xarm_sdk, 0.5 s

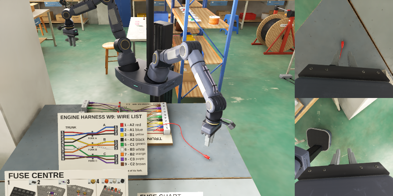R 307 -506 329, 0 1 -100, 26 -97 -1, 23. L 306 718 114, 0 0 -100, 100 2 0, 23. Base. Camera 1109 1081 878, -61 -60 -52, -70 71 0
right.set_servo_cartesian([307.1, -506.2, 328.7, -179.7, -0.1, 15.2])
right.set_gripper_position(181)
left.set_servo_cartesian([306.3, 717.7, 114.3, 179.9, -0.1, 91.2])
left.set_gripper_position(181)
base.move(0.0, 0.0, 0.0)

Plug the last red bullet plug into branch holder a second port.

right.set_servo_cartesian([304.0, -503.2, 331.1, -179.9, -0.3, 15.2])
left.set_servo_cartesian([302.7, 720.7, 113.1, 179.7, 0.1, 91.3])
base.move(-1.0, 0.7, 0.0)
